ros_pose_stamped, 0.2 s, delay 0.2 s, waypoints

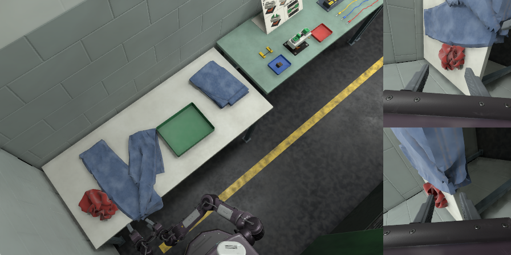R 509 203 44, 88 23 -42, -47 24 -85, 46. L 517 288 246, 83 -1 -56, -56 0 -83, 66. Base. Camera 211 113 2206, 27 -24 -93, -64 -77 1
right_pose: {position: {x: 0.5093, y: 0.2028, z: 0.0438}, orientation: {x: -0.564, y: 0.625, z: -0.247, w: 0.480}}
right_gripper: {position: 0.0459}
left_pose: {position: {x: 0.5168, y: 0.2881, z: 0.2458}, orientation: {x: -0.623, y: 0.627, z: -0.332, w: 0.328}}
left_gripper: {position: 0.0664}
base: {forward: 0.0000, left: 0.0000, turn_left: 0.000}

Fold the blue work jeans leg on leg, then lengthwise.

right_pose: {position: {x: 0.4975, y: 0.1722, z: 0.0580}, orientation: {x: -0.468, y: 0.678, z: -0.193, w: 0.533}}
right_gripper: {position: 0.0555}
left_pose: {position: {x: 0.5131, y: 0.2854, z: 0.2373}, orientation: {x: -0.613, y: 0.617, z: -0.351, w: 0.347}}
left_gripper: {position: 0.0861}
base: {forward: 0.0001, left: -0.0001, turn_left: 0.000}
